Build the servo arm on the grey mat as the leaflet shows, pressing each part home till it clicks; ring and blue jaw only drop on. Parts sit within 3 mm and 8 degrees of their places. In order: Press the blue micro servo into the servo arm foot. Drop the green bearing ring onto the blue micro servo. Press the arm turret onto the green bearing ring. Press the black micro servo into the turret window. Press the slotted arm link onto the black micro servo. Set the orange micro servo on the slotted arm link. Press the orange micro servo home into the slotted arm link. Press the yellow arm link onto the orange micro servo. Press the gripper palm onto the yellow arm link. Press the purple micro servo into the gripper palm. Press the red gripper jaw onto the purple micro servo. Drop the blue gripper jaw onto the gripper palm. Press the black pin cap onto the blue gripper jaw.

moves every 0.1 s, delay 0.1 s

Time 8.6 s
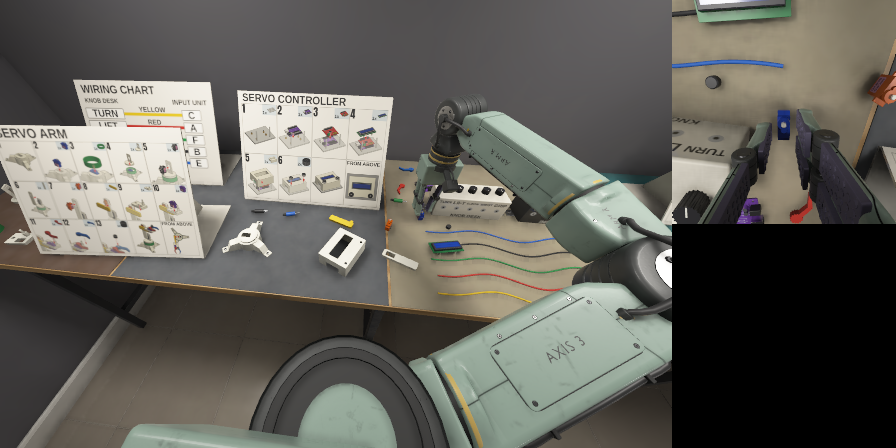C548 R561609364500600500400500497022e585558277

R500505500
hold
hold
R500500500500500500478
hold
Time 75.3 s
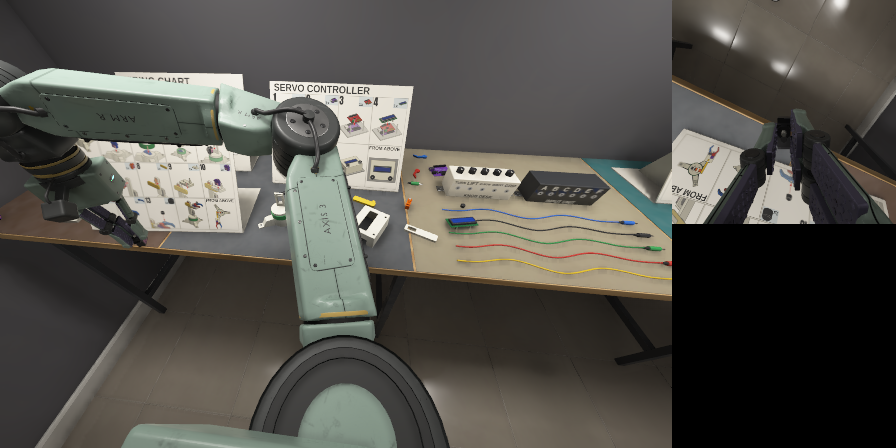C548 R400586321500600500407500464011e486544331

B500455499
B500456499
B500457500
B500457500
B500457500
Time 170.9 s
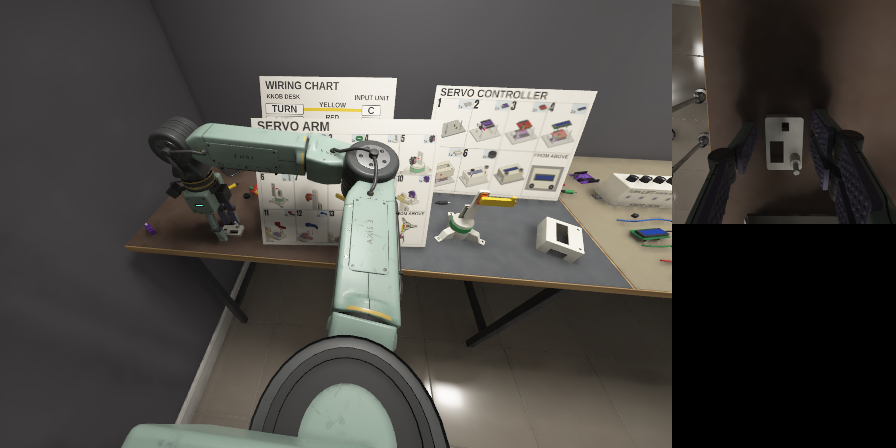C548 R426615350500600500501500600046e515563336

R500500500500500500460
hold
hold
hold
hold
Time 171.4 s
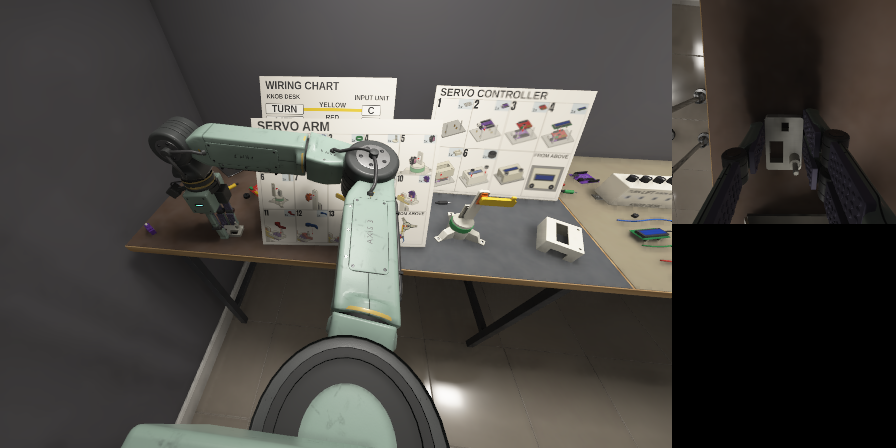C548 R426615350500600500501500600033e515563336

hold
R500497500
R500493500
R500486500
R500479500
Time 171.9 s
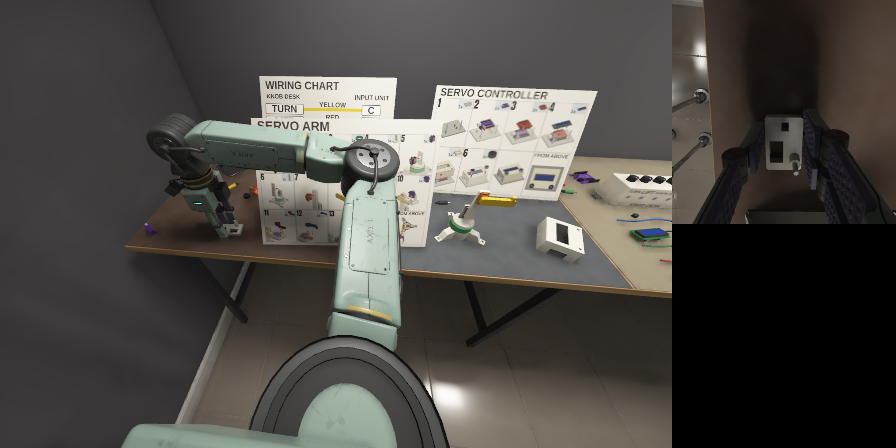C548 R426613350500600500501500600033e515562336

R500468500
R500459500
R500449500
R500444499
R500440499500501500500
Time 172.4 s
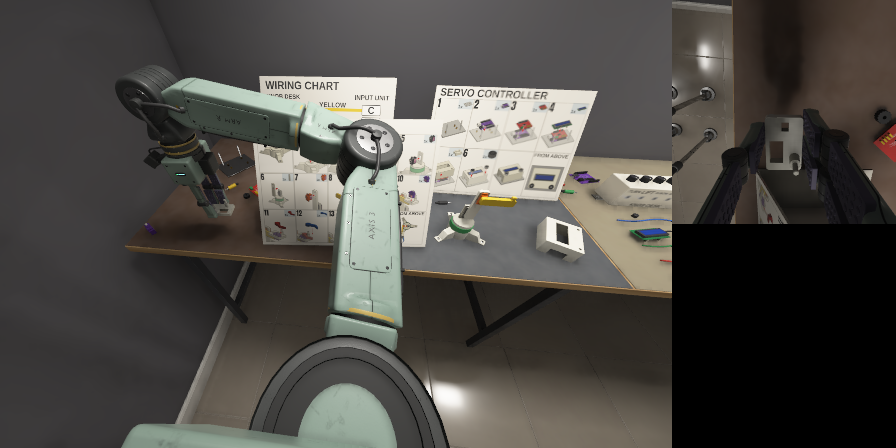C548 R426592350500600500501500600033e513553334

R501441500501501500500
R504444501506501504500
R509449500511501508500
R523462500511501508500e532488489
R536475499509501505500
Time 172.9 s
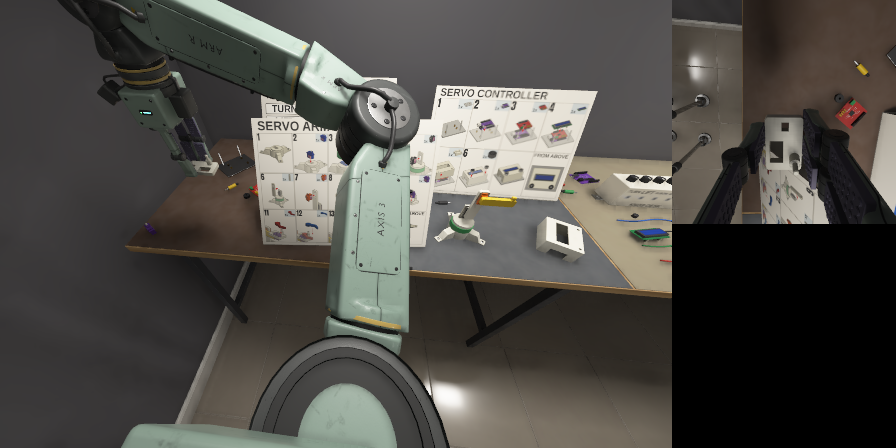C548 R429562350492599511504489599033e514538328

R548489499
R557496498502500498500
R562500497501501497500
R563501497500501497500
R562501497500501497500e548501471
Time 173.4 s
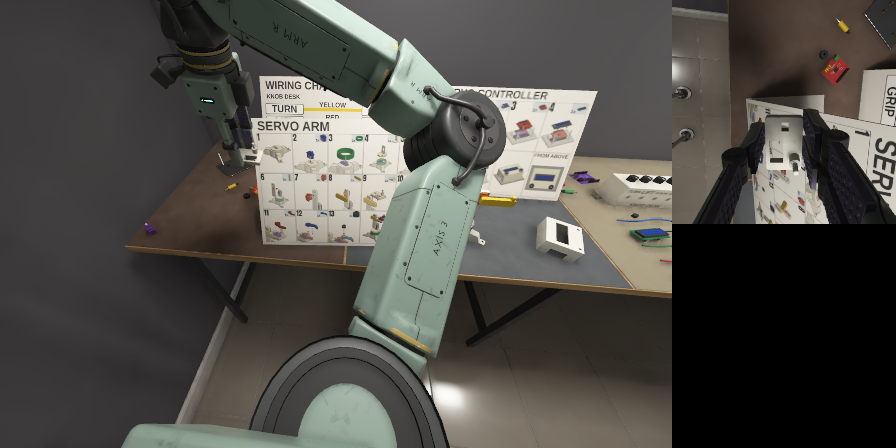C548 R457557349491598519505481598033e538539321

R563502497500501496500e546499467
R562501497500501496500e543497462
R563501497500501496500e541499460
R561500497500501496500e536496456
R561500496499501496500e532499457
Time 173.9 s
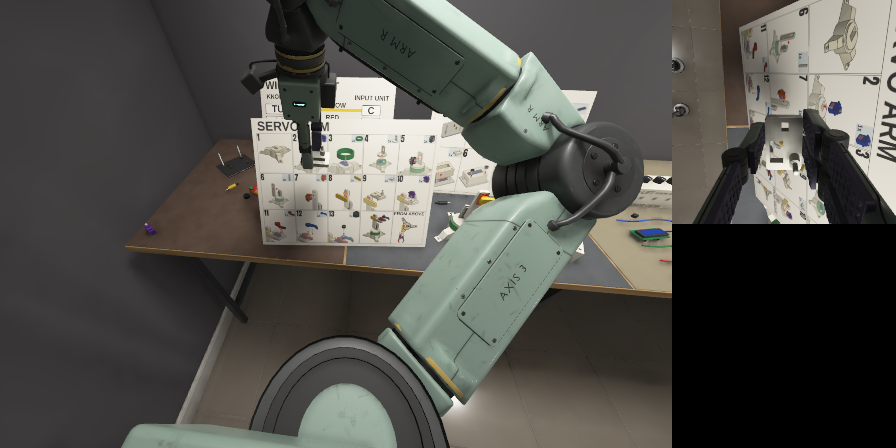C548 R491558347497598520505480598033e563539303

R562500497499501496500e528501458
R561500497500501496500e524500458
R561500497500502496500e520498457
R561500497499502496500e515496457
R562501497499501496500e513502463
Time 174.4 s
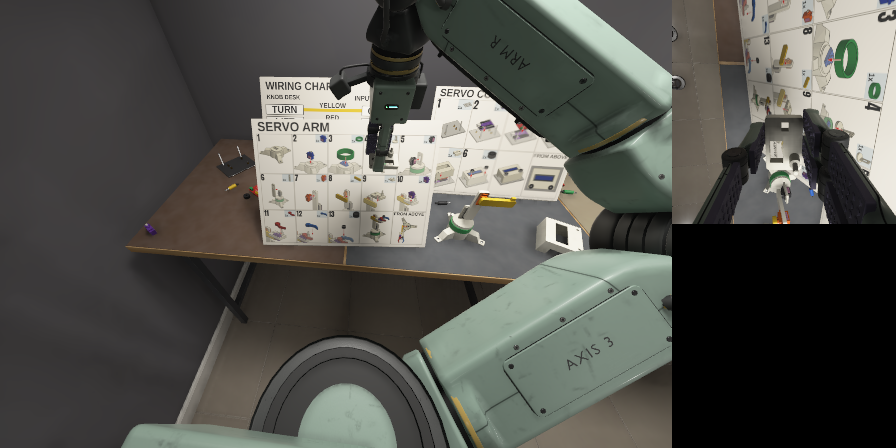C548 R524558345504598520506480598033e578540279

R561500497499501497500e510501466
R561500497499501497500e507498467
R562499497499501497500e506501473
R560500497499501497500e506506480
R561501497498501497500e501496479
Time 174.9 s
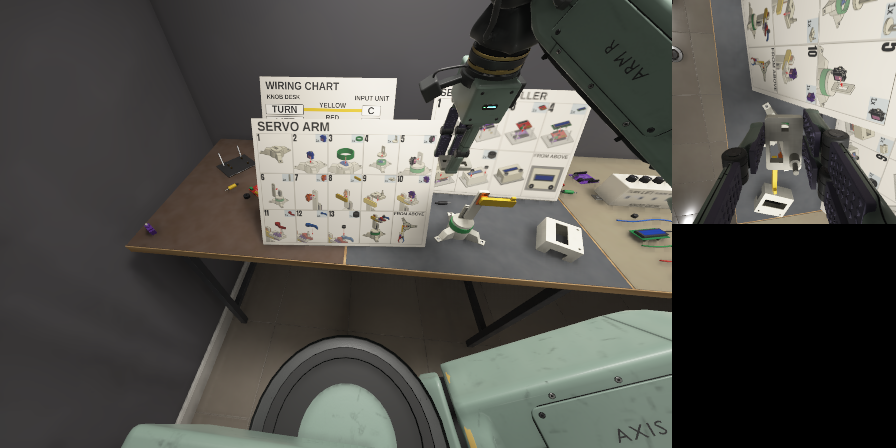C548 R557557344508598517507482598033e583540261

R561501497498501497500e499494481
R560500497499501497500e500498488
R557504497498501499500e503506496
R551510497497501500500
R538518499495501503500
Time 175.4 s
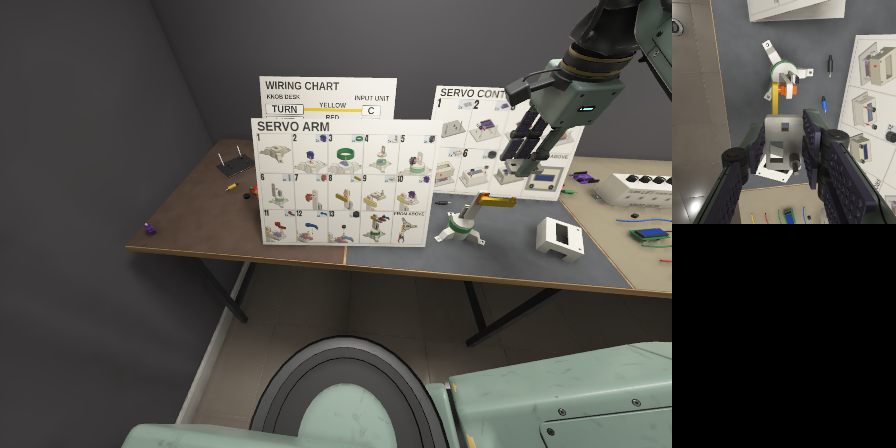C548 R589559341511599513508486599033e584540254

R523524500493501505500
R511527500492500506500e501505509
R502525500493500506500e499499505
R499517500496500504500e500500504
R499509500498500502500e501502502
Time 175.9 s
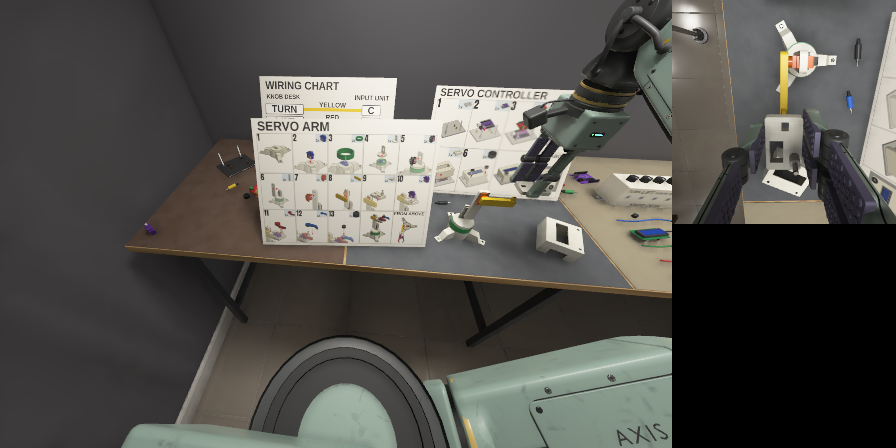C548 R598571341501600501510499600033e585544257

R500504500e501503501
Re500500501
hold
hold
R500501500
R500504500500501501500
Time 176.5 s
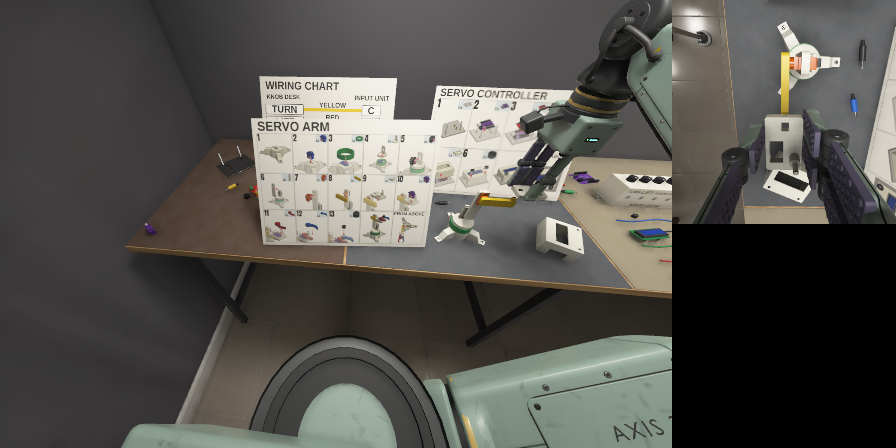C548 R598573341500600500510500600033e585544258

R500506500
R500506500
R500505500
R500504500
R500503500
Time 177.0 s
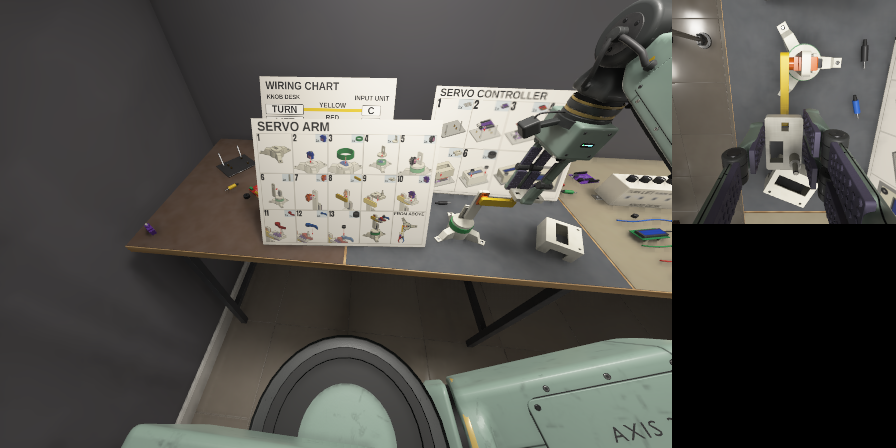C548 R597575341499600500511500599033e586546257

R500503500
R500504500
R500504500
hold
R500501500
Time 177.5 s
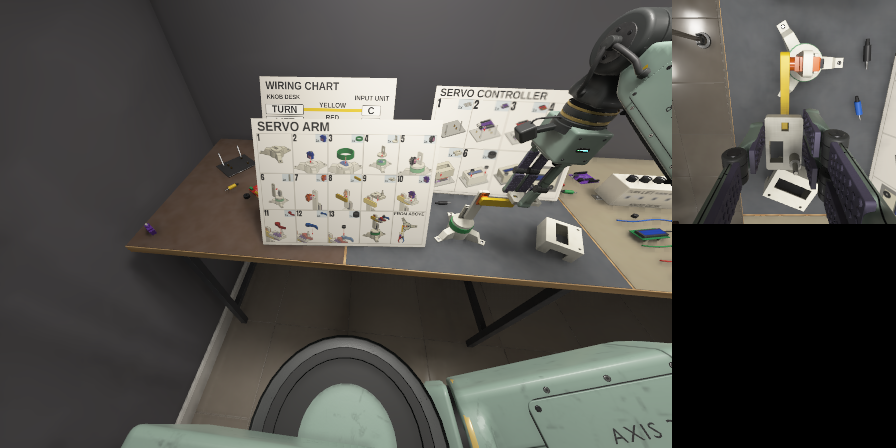C548 R597577341499600500510500599033e586547257

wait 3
R500501500
R500503499500500501500
R500505499500500502500
R500505500
hold
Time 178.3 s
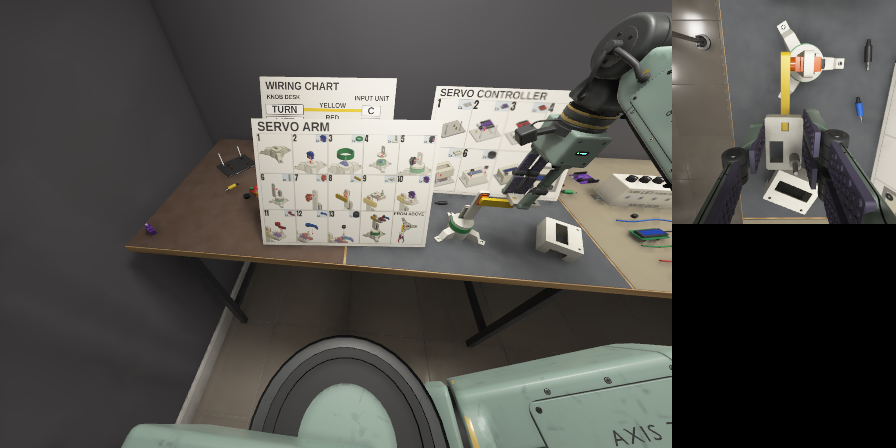C548 R598578341498600500511500599033e587547256

hold
R499501501500499499500
R499498501500499498500
hold
hold
hold
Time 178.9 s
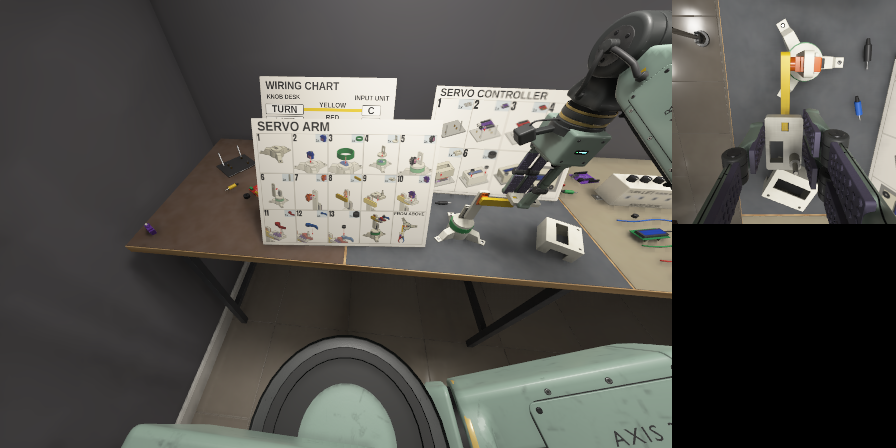C548 R597578341500600500510500600033e587547256

R500498500
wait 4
R500500500
hold
hold
R500499500500500500500
R500499500500500500511
hold
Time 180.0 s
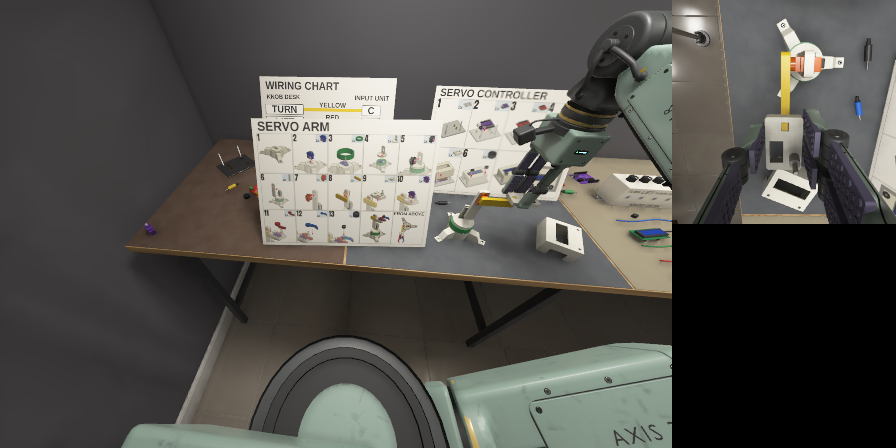C548 R597578341500600500510500600033e587547256

R500500500
hold
R500499500
R500495499
R500490499
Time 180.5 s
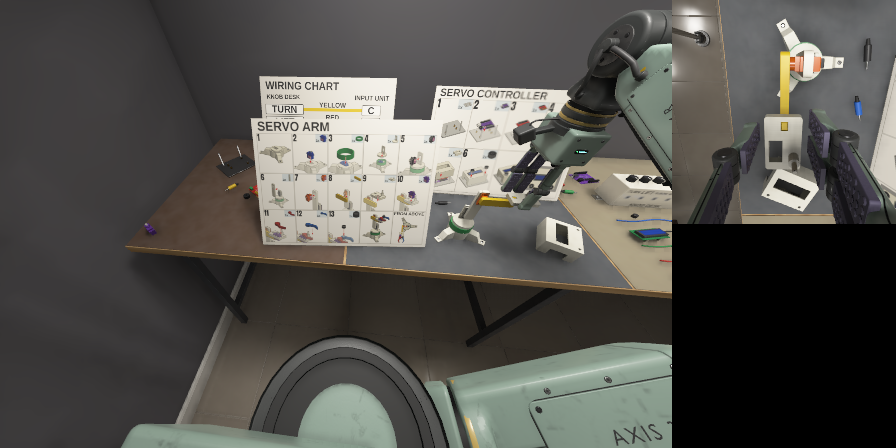C548 R597577341500600500510500600044e587547256

R500484500501500499500
R499480501502501498500
R496477501504501496500
R490477500506501494483
R478480501506501495500e498494491
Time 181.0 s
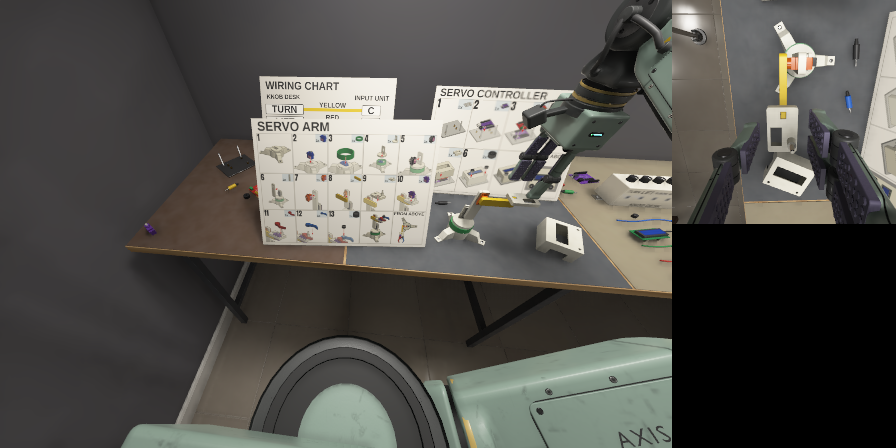C548 R597569341503600504511496599044e585542256

R465484502505502497500e498495495
R452488502504504498500e500500500
R444490502504504499500
R440491502504504501500e498497508
R438492502504505502500e497496511
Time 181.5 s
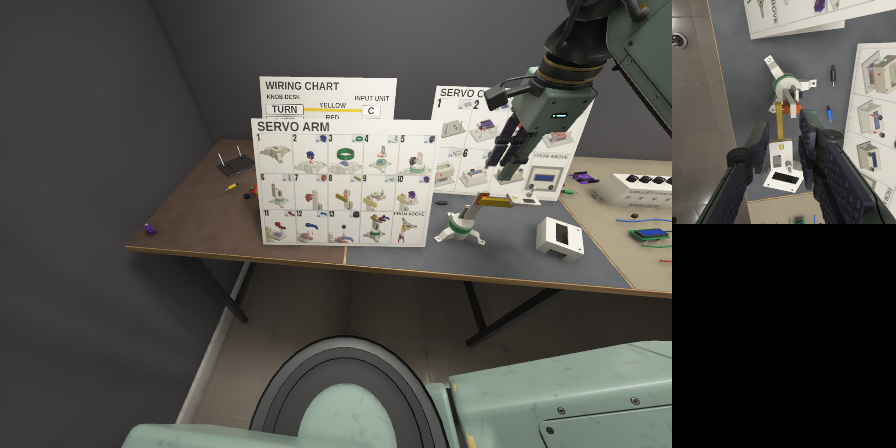C548 R576560342510599513515486598027e584540254

R437492503504505502500e497497517
R438493503504504502500e494493519
R439494503503504504500e492490518
R438496502503504505500e491492524
R436498502502504505500e490494530
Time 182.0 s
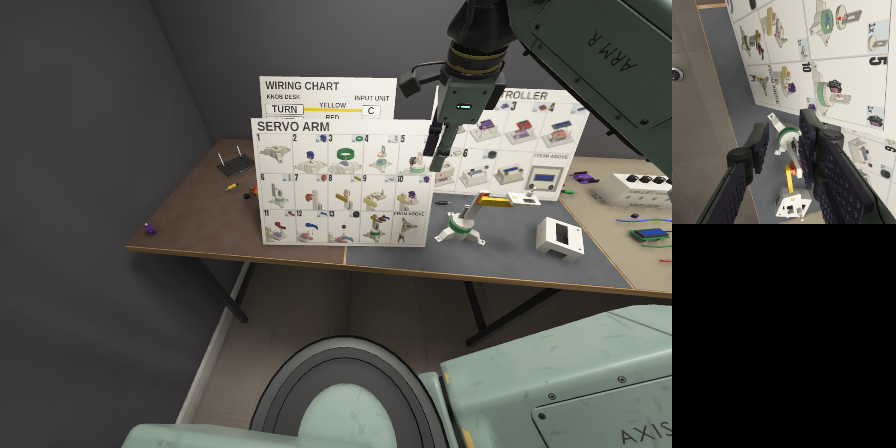C548 R543556343509598520524479595027e581536262

R436500503501504505500e488493532
R437500503501504506500
R438500502501504506500
R436500502500504506500e479494538
R437499503500504506500e478503547
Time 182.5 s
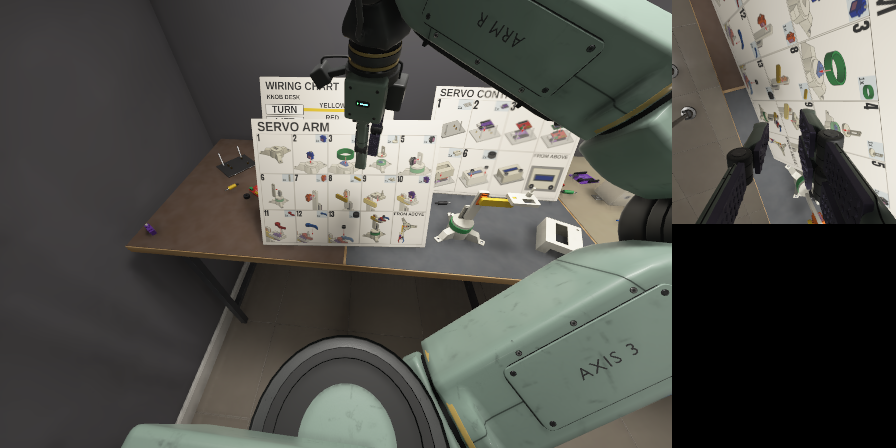C548 R510556344502598522533478592027e573530277

R436500503500504506500e473504548
R437500502499504506500e469505548
R438500502499504506500e465504545
R437501503499504505500e460504544
R437500502499504505500e456502539
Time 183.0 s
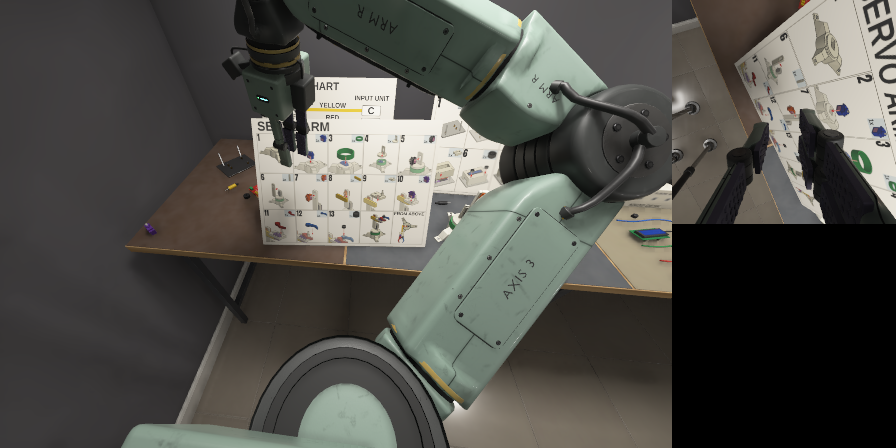C548 R476555345495598521542483589027e557531302

R438500502499504505500e454504535
R437500502499504505500e451501529
R440503502498504503500e449506528
R440507502496504502500e446507526
R442515502494504500500e446506520
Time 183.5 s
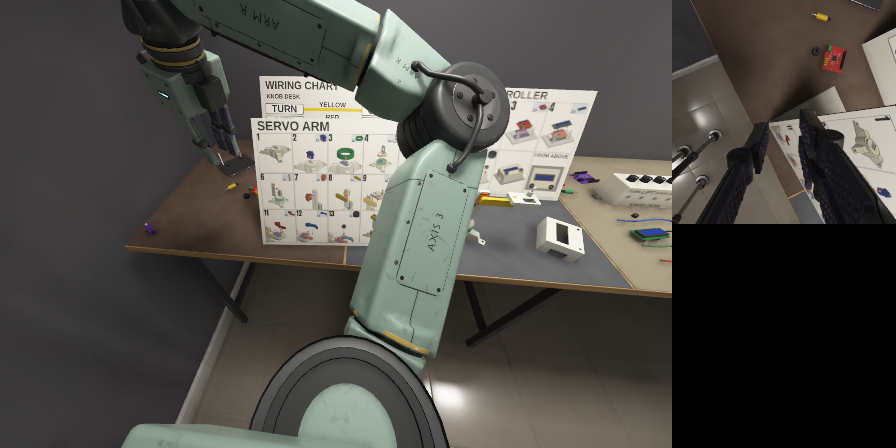C548 R443556346490598518550489586027e531532320

R446524502492504498500
R448531501491505495500
R451535502491505494500
R451538502493504494500
R452538502496504497500
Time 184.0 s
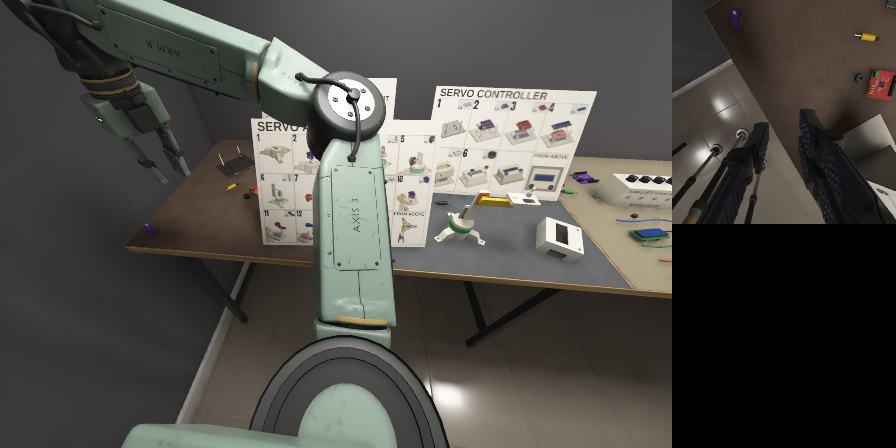C548 R411571347499600502557499582027e493538329

R451538502499505500500
R451537503501505501500
R453537503501504501500
R459536502501504501500
R467534502501503501500
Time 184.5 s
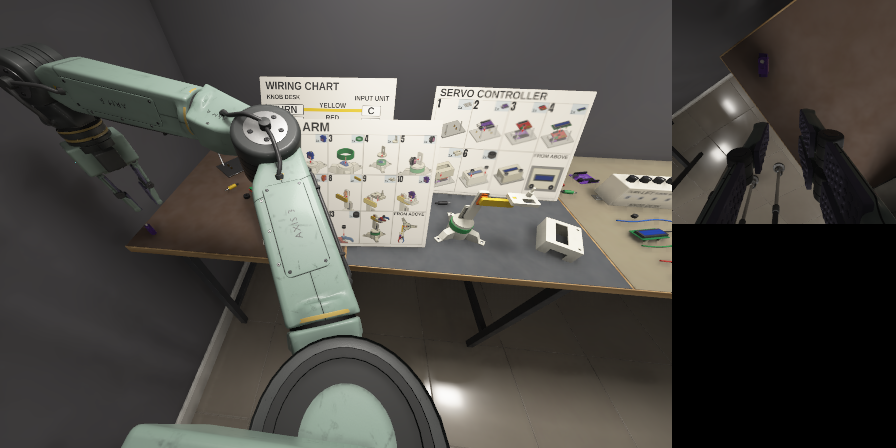C548 R387589347501600499563500577027e473546328

R479528503501502501500
R489522503
R496514503
R499508501
hold
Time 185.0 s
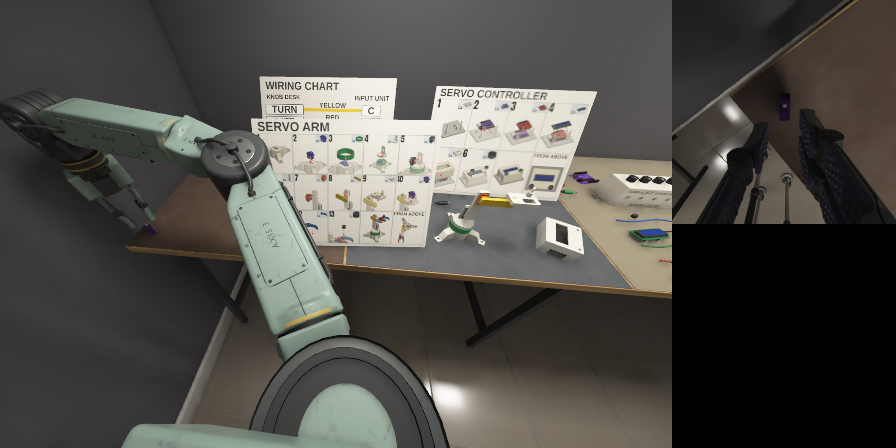C548 R376603348500600500566500575027e463554326

hold
hold
hold
R500503501
R500506501
R500508501
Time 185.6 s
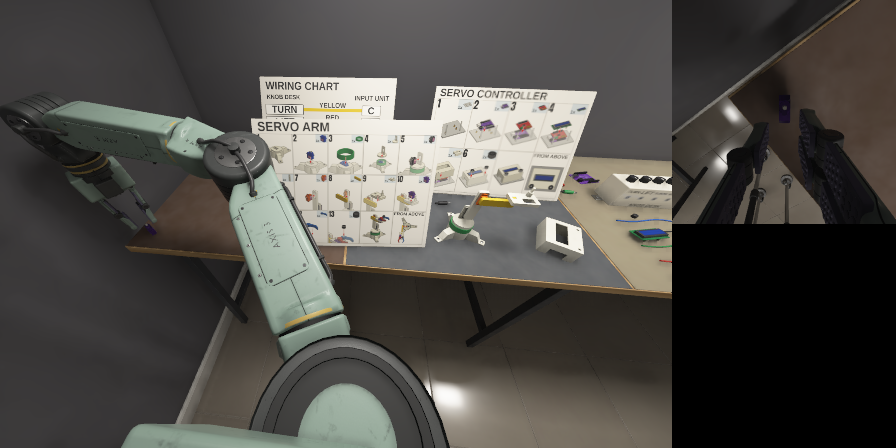C548 R376604348500600500566500575027e463554326

R500509500
R500511500
R500511500
R500510500
R500508500
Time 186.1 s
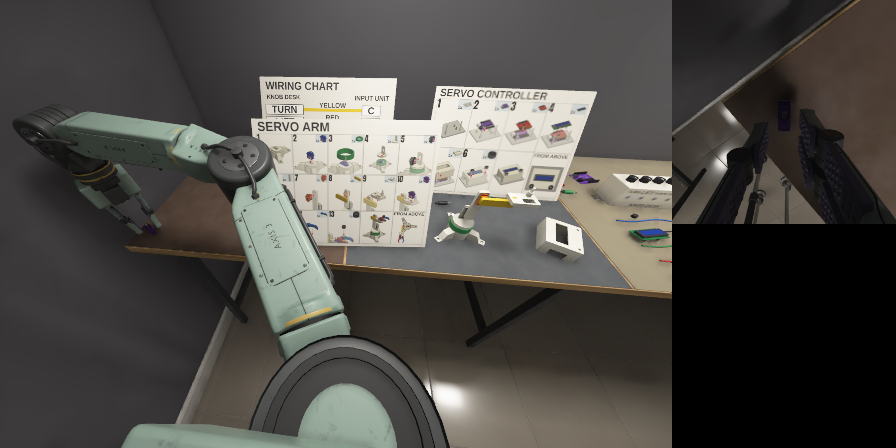C548 R376609348500600500566500575027e464557327

R500505500
hold
R500501500
R500500500500500500472
hold
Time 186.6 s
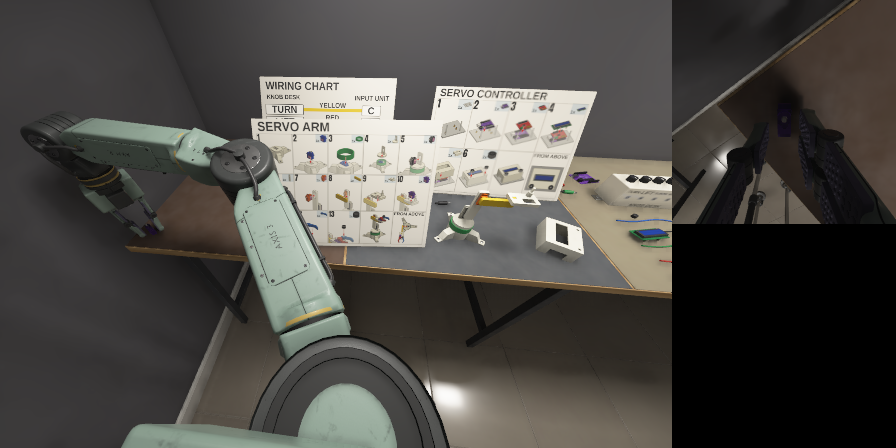C548 R376612348500600500566500575027e464558328

hold
R500500500
hold
hold
hold
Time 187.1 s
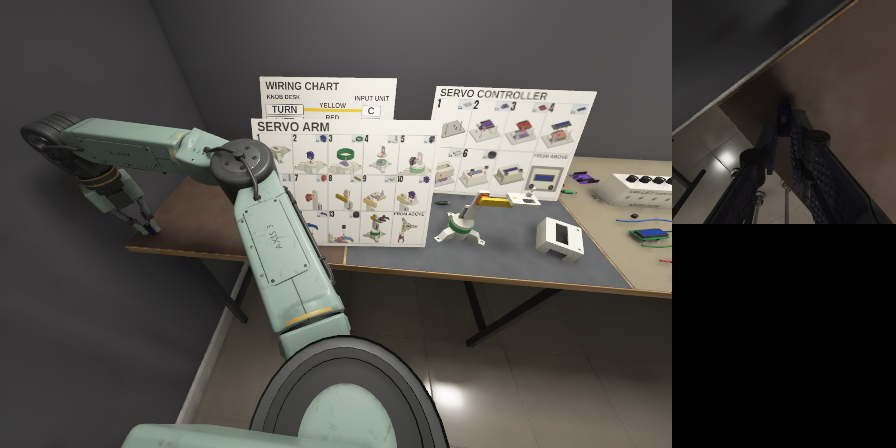C548 R376612348500600500566500575011e464558328

hold
hold
hold
R500497500
R500493500
R501487500500501500500
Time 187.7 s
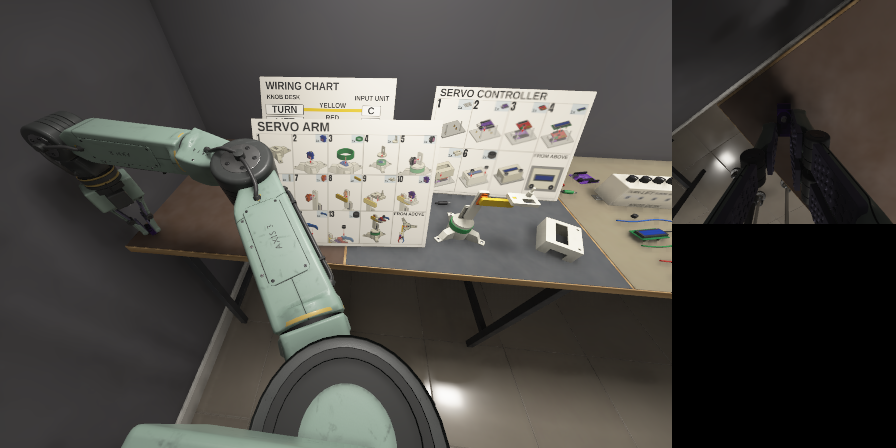C548 R376611348500600500566500575011e464558328

R504481500500502500500
R512473500500505500500
R521468499500508500500
R532464499500512500500e531476504
R540462499499516500500e539472503
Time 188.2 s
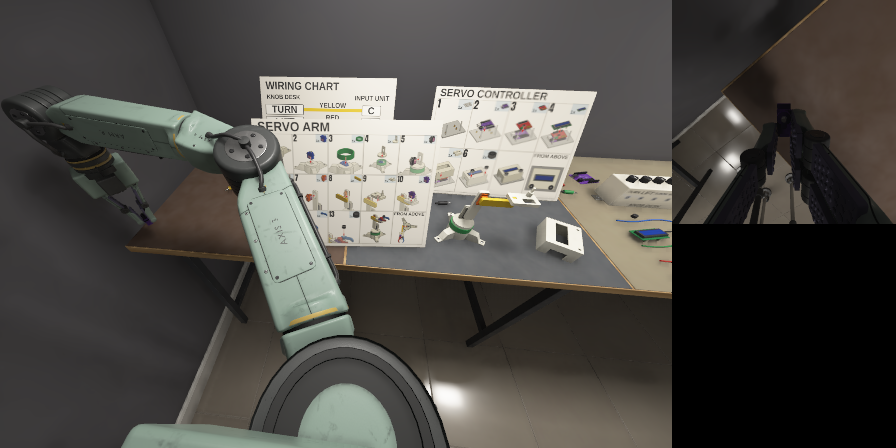C548 R381600348500600500571500570011e469551328

R545460498499518500500e542474502
R547459498499518500500e543474499
R547459498499518500500e542475496
R546459498499519500500e540485497
R546460498503519504500e547489496
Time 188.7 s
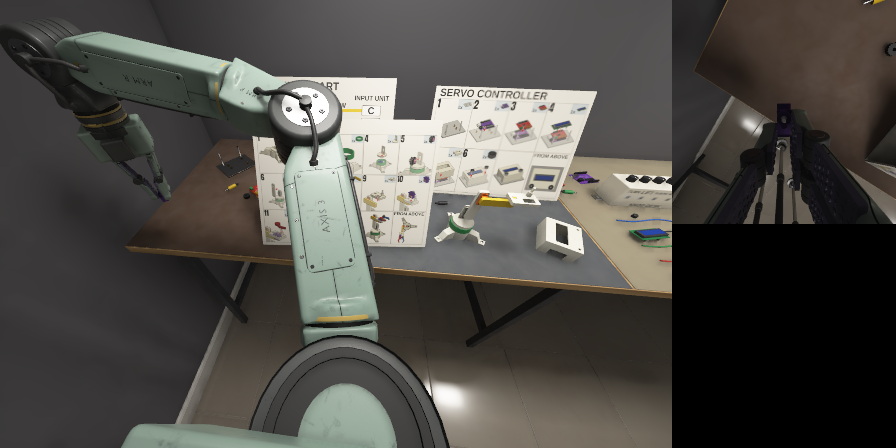C548 R405578347498600501589501545011e492537328

R546461499507518508500e553494496
R548463499509518509500e556495492
R550467500508519508500e555492487
R553476499505519506500e554492482
R557484498503519504500e553496480
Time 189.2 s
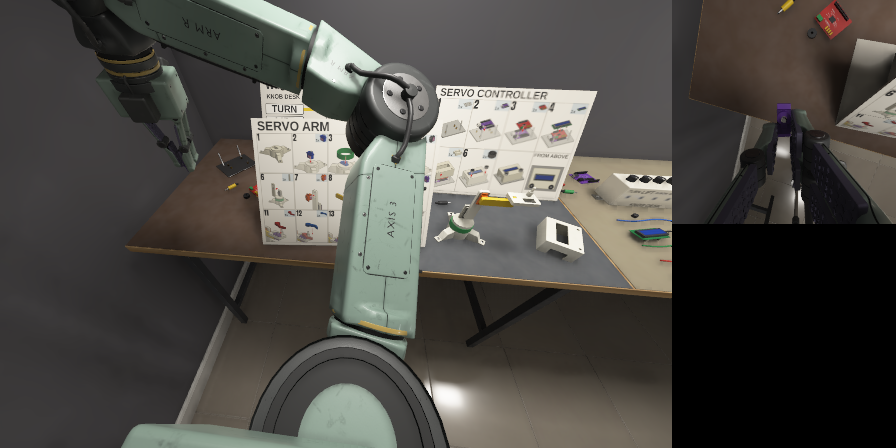C548 R430558346487598515599511513011e520532324

R560493498501518502500
R561498499499518501500
R562500498498519501500
R564501498498519500500
R564501498498519500500
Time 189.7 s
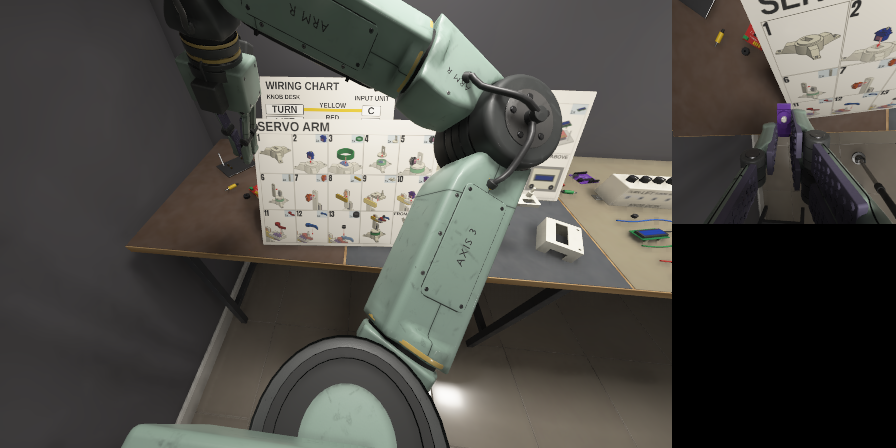C548 R461554345488597522596516479011e548533312

R561500498498518500500
R563500498499519499500
R563500498499519499500
R563500497499519499500
R562500498499519500500
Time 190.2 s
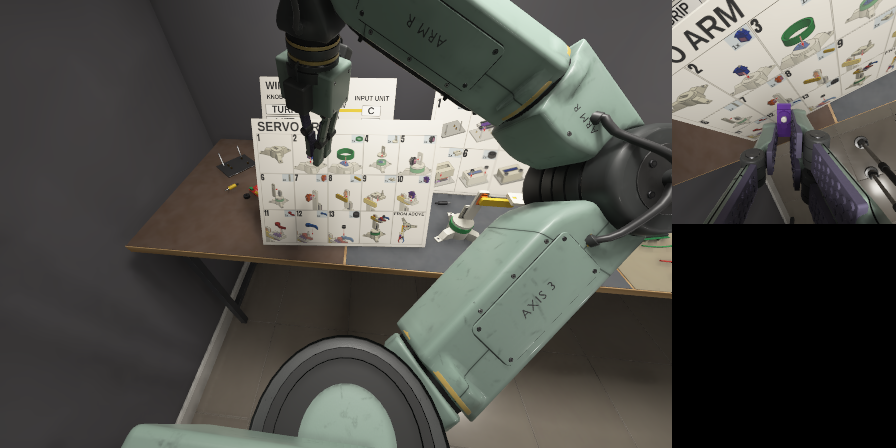C548 R495554344496597523584516447011e569537293

R563500498499519500500e522504459
R563500498499518499500e517496453
R563500497499519499500e514497456
R561500497499519500500
R563502498499519500500
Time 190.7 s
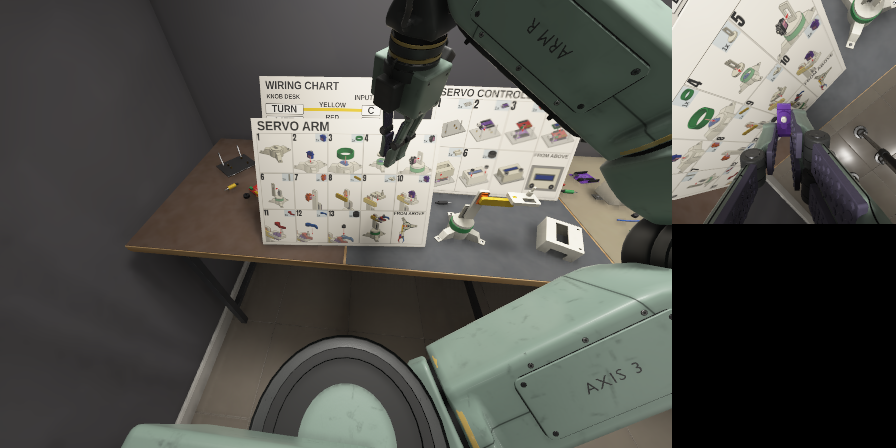C548 R528554342503598521561515422011e580538271

R563504498498519500500e507501471
R561506497497518501500e505501475
R561507497497518501500
R562508498498519501500
R560508498498519501500
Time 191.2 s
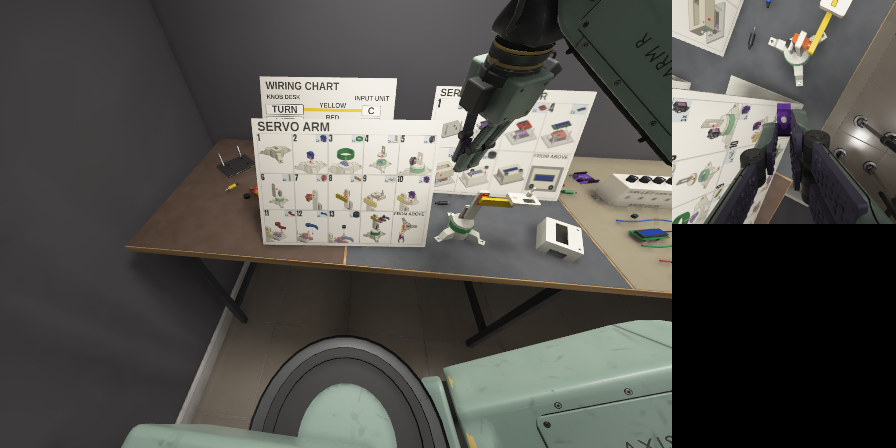C548 R562556341507599515530512405011e584540257

R560509498497518502500e500499491
R559510498497518502500
R550511498497516502500e499498499
R539514499497512503500e499498502
R525516500496508504500e501503506
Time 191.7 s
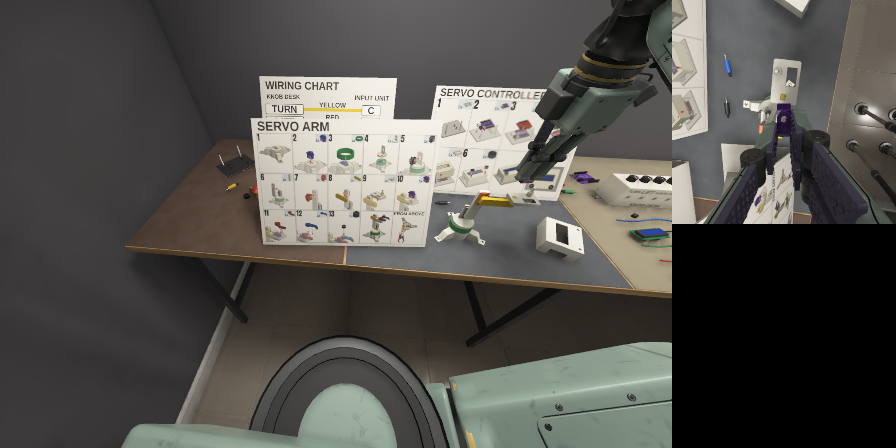C548 R592561339506600507497507400011e584540254

R513517500496504504500
R504514501497501503500
R500509501498500502500
hold
R500501500
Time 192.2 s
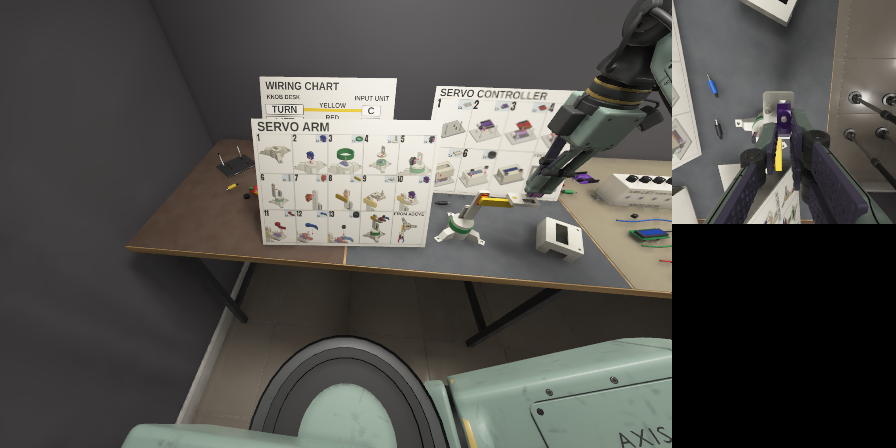C548 R599569339500600501489501401011e585543257

hold
hold
R500501500
R500503500
R500504499
R500505499
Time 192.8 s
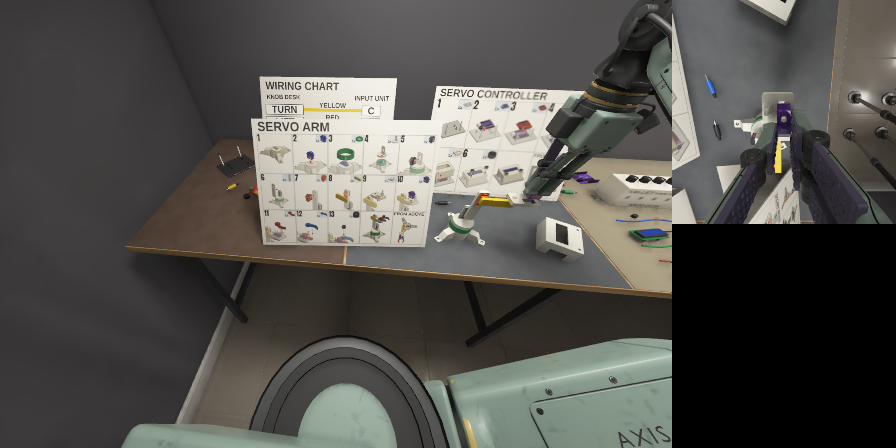C548 R600570339500600500489500401011e585544256

R500505500
R500505501
R500505501
R500505500
R500505499
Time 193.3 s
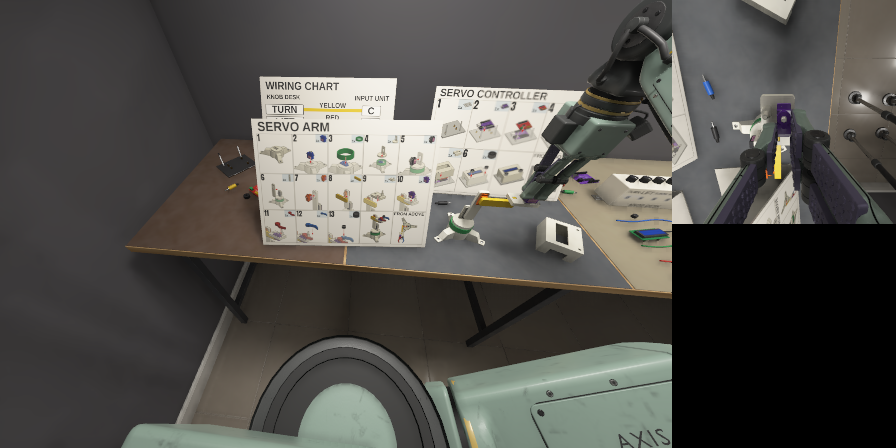C548 R600573339500600500489500401011e586545256

R500505500
R500503500
hold
hold
R500503500499501500500
R500505500499501501500
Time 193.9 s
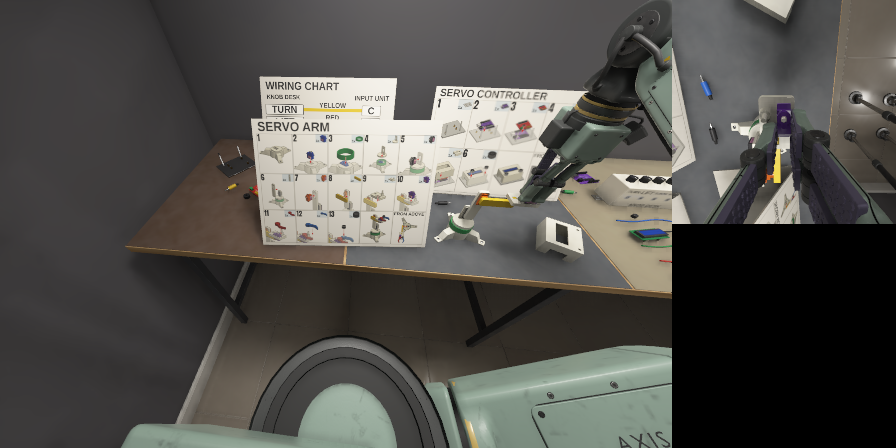C548 R599574339500600501489501401011e586546255

R500506500
R500505500500500502500
R500505500500500503500
R500506500500500503500e500500499
R500507501500500503500e498496498
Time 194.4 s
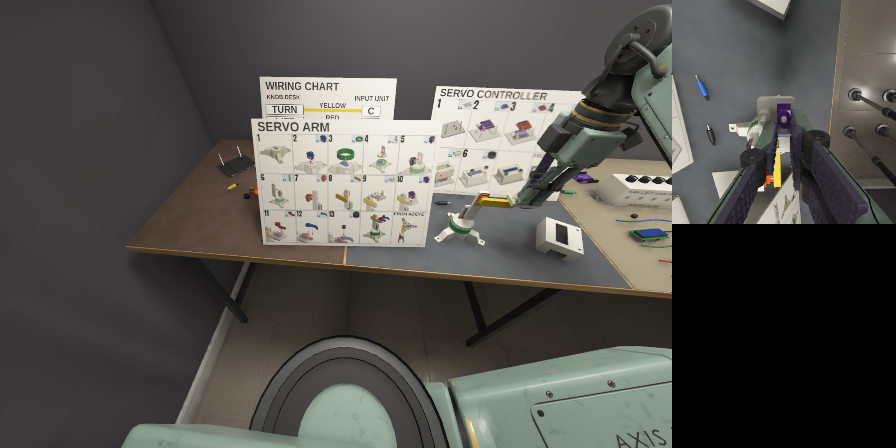C548 R600577339497600500488499401011e587547256

R499508501500499504500e499497499
R499509501500499505500e501501500
R499510501500500505500
R498512502500500505500
R498512502
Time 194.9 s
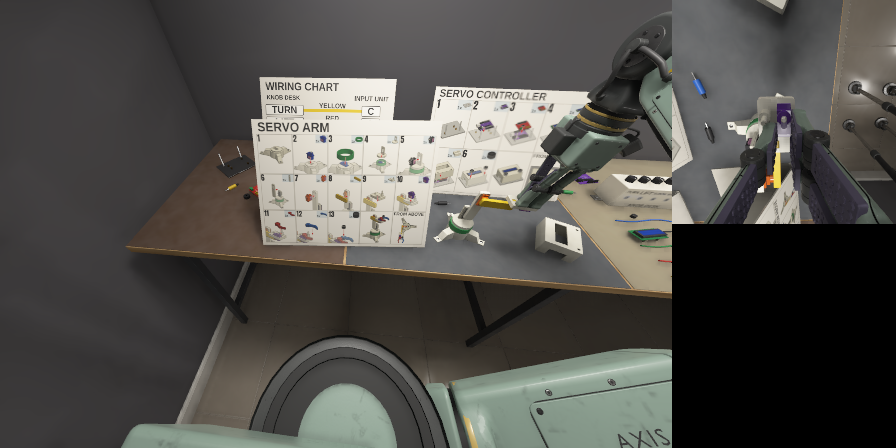C548 R600578339492600500488499401011e586546255

R497511502499499504500
hold
hold
hold
R496506503500499499500
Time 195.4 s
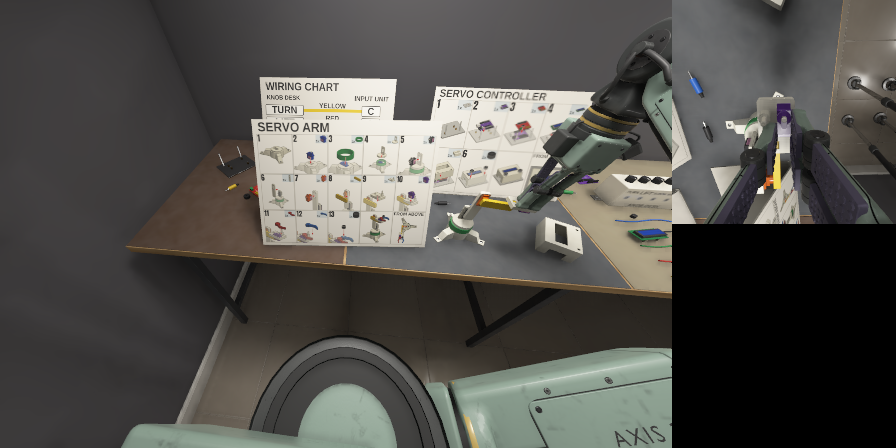C548 R601579338489599500488498401011e587547256

R495503503500499497500
R495501503500499496500
R496500502500500496500
R497498501500500496500
R498497501500499497500
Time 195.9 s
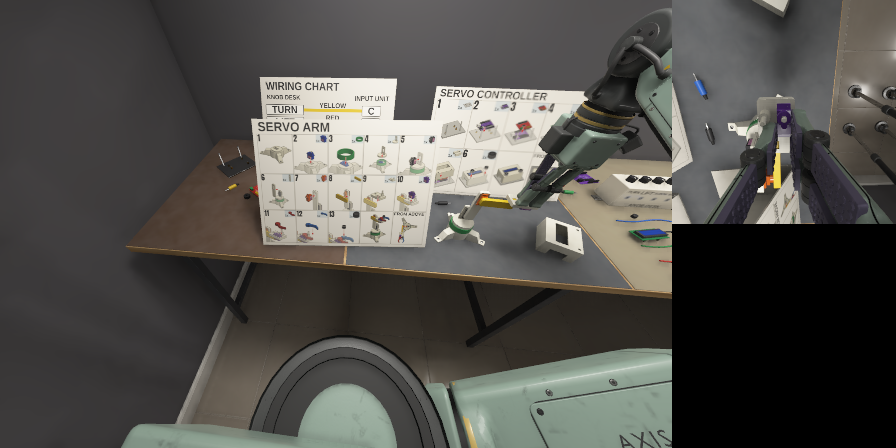C548 R600577339496600500488499401011e586544255

R499498501
R500499500500500500500
R500499500
hold
hold
R500499500501500500512
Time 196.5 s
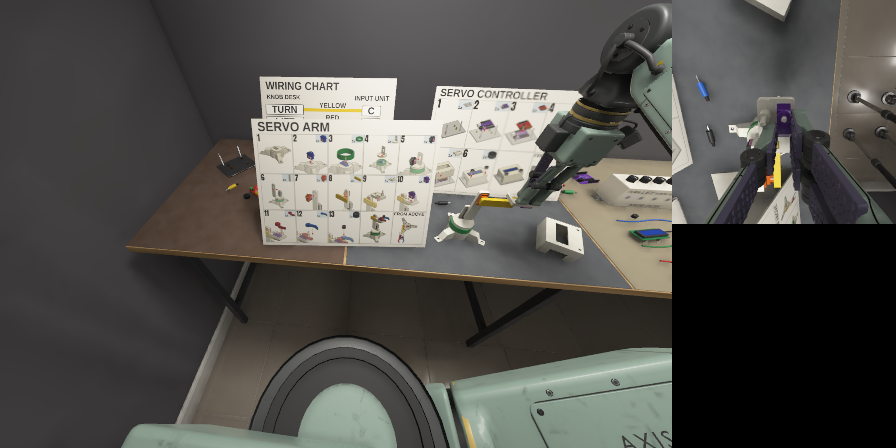C548 R599576339499600499488499401011e585543254

hold
hold
hold
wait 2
R500499500
R500496500
